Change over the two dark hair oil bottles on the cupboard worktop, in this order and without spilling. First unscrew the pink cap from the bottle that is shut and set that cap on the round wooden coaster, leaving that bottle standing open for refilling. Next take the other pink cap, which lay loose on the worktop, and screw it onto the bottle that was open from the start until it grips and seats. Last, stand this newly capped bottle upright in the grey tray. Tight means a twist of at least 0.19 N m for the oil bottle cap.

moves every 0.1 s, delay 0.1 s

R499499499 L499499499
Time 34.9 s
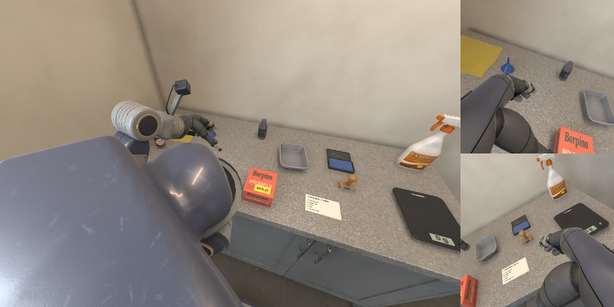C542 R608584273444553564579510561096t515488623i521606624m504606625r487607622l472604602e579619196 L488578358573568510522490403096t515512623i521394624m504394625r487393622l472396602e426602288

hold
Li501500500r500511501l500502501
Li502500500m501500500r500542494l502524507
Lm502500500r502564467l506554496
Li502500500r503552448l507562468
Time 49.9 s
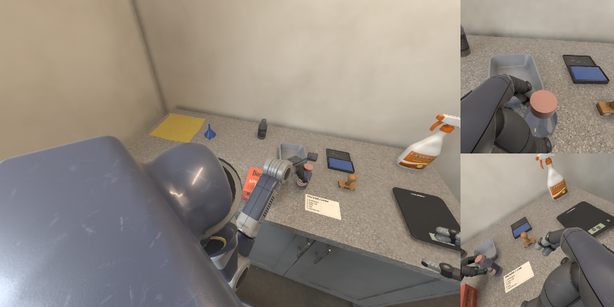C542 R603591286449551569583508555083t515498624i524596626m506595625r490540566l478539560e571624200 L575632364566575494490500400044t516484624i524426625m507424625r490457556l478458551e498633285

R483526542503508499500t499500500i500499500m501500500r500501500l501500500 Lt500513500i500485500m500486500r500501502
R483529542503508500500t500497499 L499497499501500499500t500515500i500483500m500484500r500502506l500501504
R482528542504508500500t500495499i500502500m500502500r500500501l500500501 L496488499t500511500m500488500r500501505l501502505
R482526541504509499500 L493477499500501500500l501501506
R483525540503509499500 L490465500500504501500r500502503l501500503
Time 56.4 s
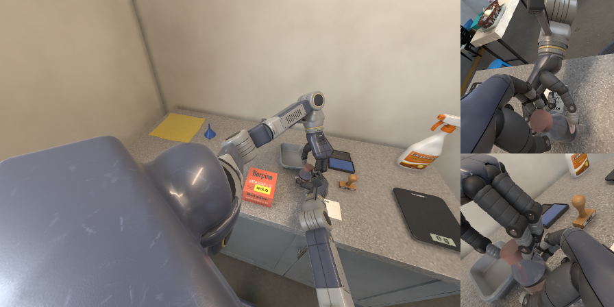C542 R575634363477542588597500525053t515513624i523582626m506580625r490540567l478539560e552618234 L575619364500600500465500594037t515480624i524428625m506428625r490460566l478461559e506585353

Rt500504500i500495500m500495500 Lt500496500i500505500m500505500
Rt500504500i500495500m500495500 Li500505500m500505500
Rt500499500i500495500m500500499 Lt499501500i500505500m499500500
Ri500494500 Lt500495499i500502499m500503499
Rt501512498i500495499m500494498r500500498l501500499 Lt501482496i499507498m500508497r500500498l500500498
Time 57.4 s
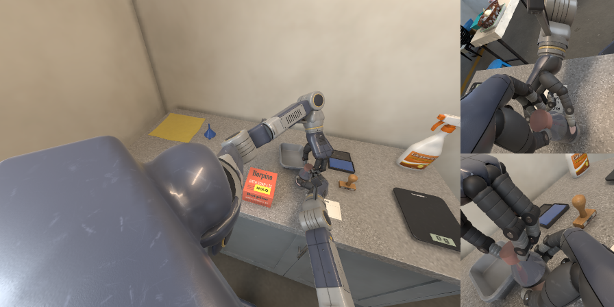C542 R575634363477542588597500525041t515518624i523574625m506574624r490540563l479539557e552618234 L574619364500600500465500594025t516474624i524434625m506434625r490460563l479461556e506585352

R500501498r500500497l500500498 L499498500500474500500i498513496r500500497l500500498
R500502498i499483496m500483495r500500497l500500498 L499498499500463499500t504474491i498514496m500515494l500500498
L499498499500454500500t508471489i498515495m500517493r500499497l500499498e467526491
R500502497r500501497l500501498 L500498499500450500500t512469488m500518492l500499498
L500498499500450499500t515469488
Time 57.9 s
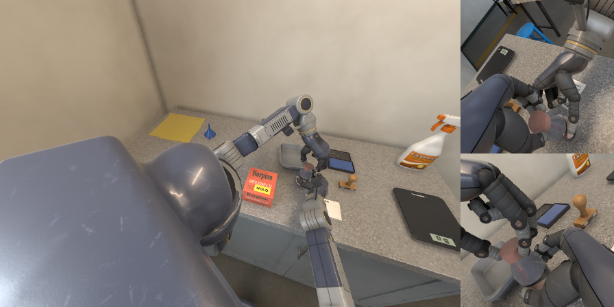C542 R575634363476542588597500526041t515519624i524575626m506575625r490540559l479539553e552618234 L574619364499600500422499562024t507474623i524438625m506433625r490460559l479460553e494596350

L500498499500450500500r499499499l500499499
L500498498500450500500
Rr499501499l500501499 L500498498500450500500t504470489i496517494m498517493l500499499e496513490
L499498498500450500500i496518494r500499499
L499498498500451500500
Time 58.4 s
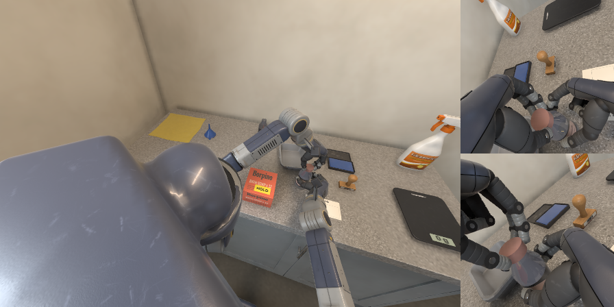C542 R575634363477542588597499526041t515519624i524574626m506574625r490541557l479541552e552618234 L575619364500600500404500473024t519473624i525434625m507434625r490458557l478458551e485608342

Rr500502499 L500498498500451500500
L499498499500450501500e531496501
L499498498500451501500
L500498498500456501500t501469488m500515494r500499500
L500498499500464501500
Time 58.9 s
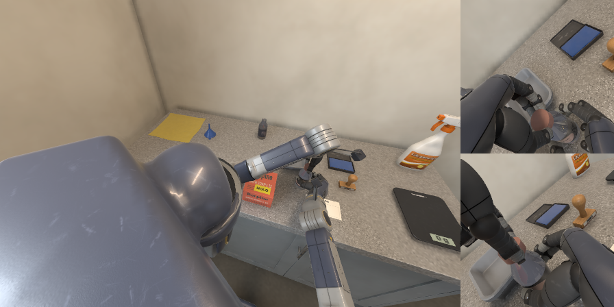C542 R575634363477542588597499526041t515519624i524574626m506574625r490543556l478541551e552618234 L575618364501600500465500406024t519474624i524434625m505435625r490458556l478458551e498609340

L499498499500480501500
L499498498500494501500
hold
Lt501470488
L499498499500500500500t500477492i498513496m501511495
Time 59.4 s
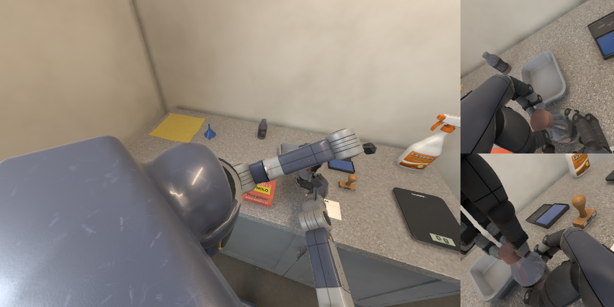C542 R575634363477542588597499526041t515519624i524574626m506574625r490543556l478541551e552618234 L575618364500600500498500400024t518474624i524434625m505435625r490457556l478458551e507607339

Lt500492498i499505499m500504499
Lt500501500i500499500m500499500
Lt500502500i500498500m499498500
L499499499500501500500t500502500i500497500m500497500
Lt500503500i500496500m500496500
